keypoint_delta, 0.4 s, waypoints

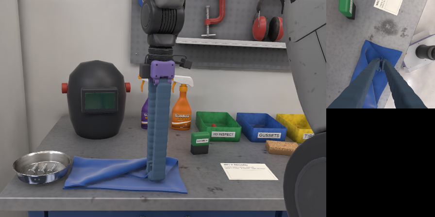R 0 404 771, 1 100 0, 30 -1 -95, 4. Camera 435, 1 28 96, 100 -5 0

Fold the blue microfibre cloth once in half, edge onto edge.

R504485498500500494500500504
